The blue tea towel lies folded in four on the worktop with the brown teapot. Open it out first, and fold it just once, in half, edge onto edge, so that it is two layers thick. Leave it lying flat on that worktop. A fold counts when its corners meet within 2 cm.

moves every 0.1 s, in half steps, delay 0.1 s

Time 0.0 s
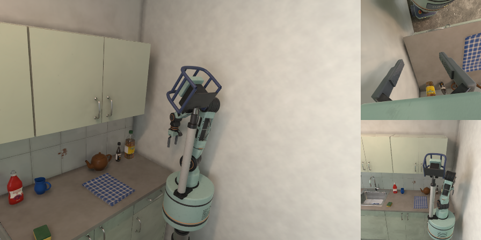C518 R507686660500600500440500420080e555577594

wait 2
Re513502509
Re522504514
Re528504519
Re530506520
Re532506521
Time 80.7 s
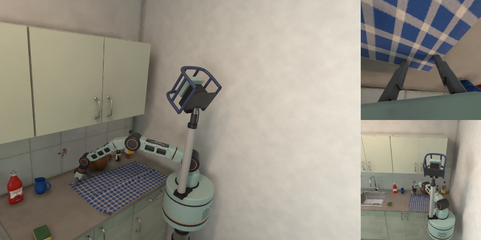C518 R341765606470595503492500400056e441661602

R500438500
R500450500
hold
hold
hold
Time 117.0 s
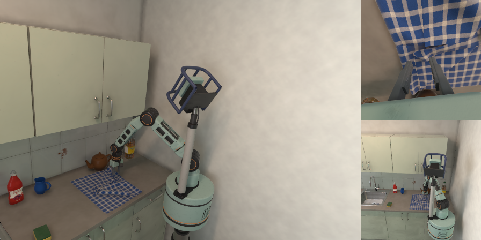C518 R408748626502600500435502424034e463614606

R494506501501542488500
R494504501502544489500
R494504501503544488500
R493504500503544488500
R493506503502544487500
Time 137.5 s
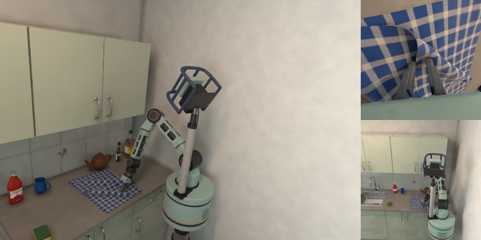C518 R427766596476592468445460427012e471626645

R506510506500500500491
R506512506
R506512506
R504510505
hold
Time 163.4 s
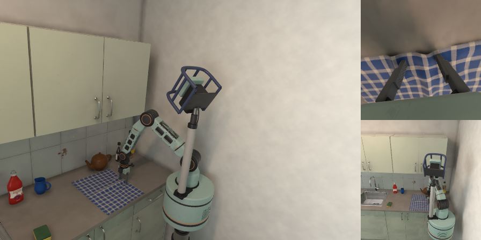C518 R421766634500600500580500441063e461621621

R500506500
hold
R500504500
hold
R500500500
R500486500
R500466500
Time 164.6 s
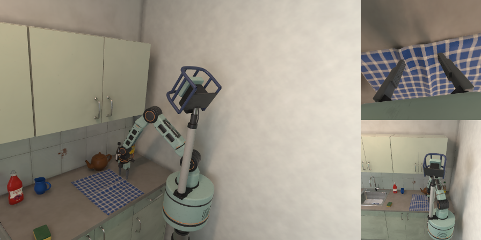C518 R420754634499600500580500440072e467613619

hold
hold
R462506521500502500487
R422514542500502500460e462548511
R392526558500504500500e449572519
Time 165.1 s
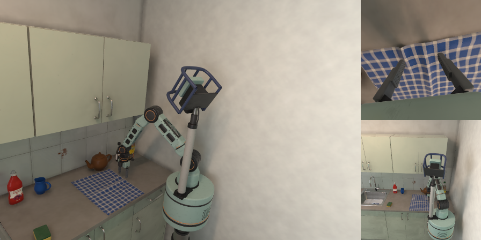C518 R416754637500600500580500440072e466615620

R388534560500504500460
R394544559502504501500
R401550555502504501472
R431554539
R463550519
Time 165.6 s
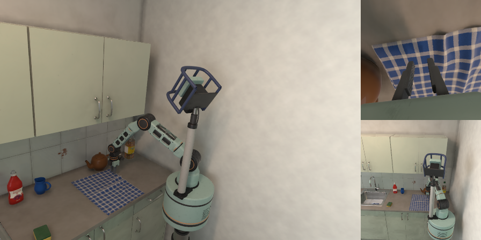C518 R395762648500600500578500438026e457630624

R490540508
R496528502
R482518505502494501500
R467508507500488500500
R470502506500488500500
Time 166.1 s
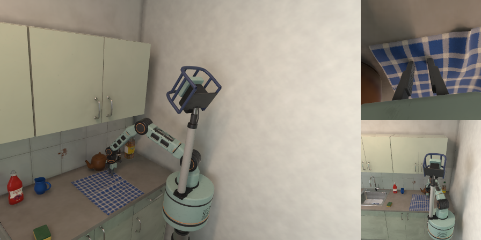C518 R391769650500600500579500439026e453640626

R481500504
R494488501
R500468500
R506436494
R514414490
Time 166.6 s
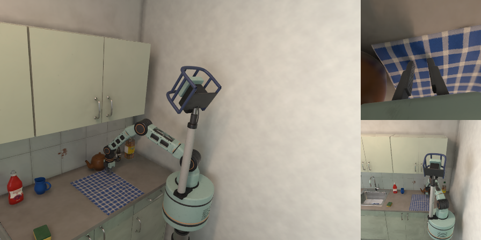C518 R388766651500600500582500442026e452642627

R515428488
R510460492
R504488498
hold
hold
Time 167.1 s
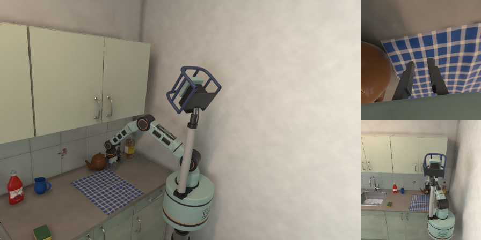C518 R390756649500600500582500442026e456632625

hold
hold
R524468497500500500504
R549440494500500500521
R572418492
R585420491500500500540
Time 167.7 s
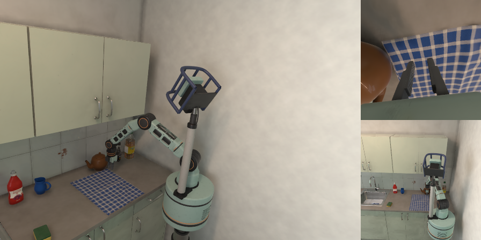C518 R393752649500600500582500442026e459627625

R590424490
R593426490500500500527
R598426490e575414480
R598428490e578420477
R593428490
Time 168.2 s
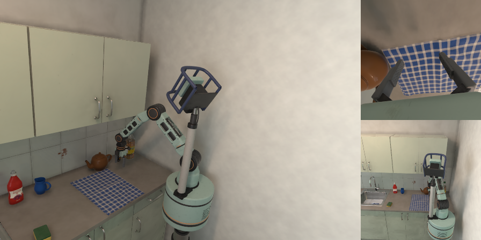C518 R411735647499600501582501442079e473607622

R586428490
R559448494
R531472497
hold
hold
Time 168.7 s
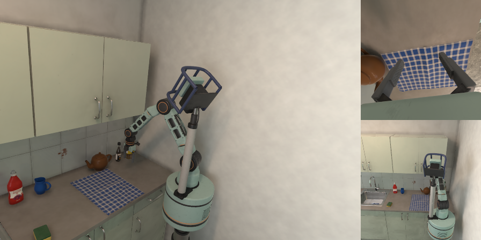C518 R427723645499600501582501442079e488595618

hold
hold
hold
hold
hold
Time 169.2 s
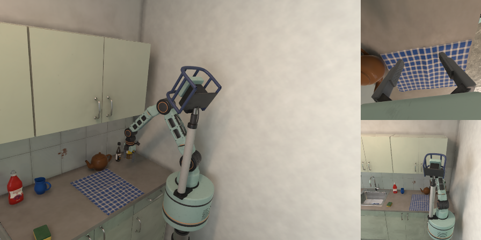C518 R427723645500600500582501442079e488595618

hold
hold
hold
hold
hold
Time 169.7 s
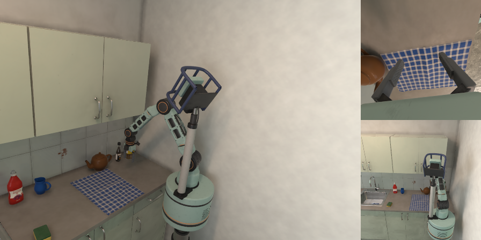C518 R427723645500600500582501442079e488595618

done
